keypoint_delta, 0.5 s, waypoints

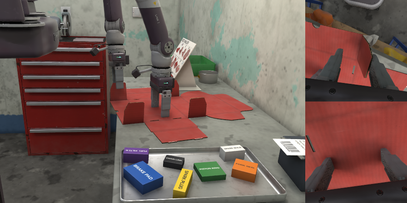R 36 344 938, 0 100 0, -33 0 95, 94. L -126 291 1052, 7 99 -15, -31 17 94, 52. Base. Camera 358, 1 32 95, 100 -3 0

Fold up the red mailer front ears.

R500507500501499495498499504 L512510468509500467503489483 B500500500
